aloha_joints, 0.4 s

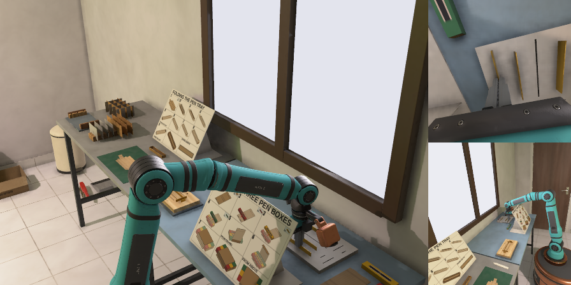R joints -1 8 104 0 69 76, 716 10 37, -1 0 -100, 97 25 -1, 1. Base. Camera -23 -1205 1115, 29 85 -43, 94 -34 -2
[-0.015, 0.138, 1.808, 0.001, 1.199, 1.332, 0.01, 0.000, 0.000, 0.000]

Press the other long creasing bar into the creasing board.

[-0.078, 0.111, 1.738, 0.001, 1.295, 1.395, 0.00, 0.000, 0.000, 0.000]
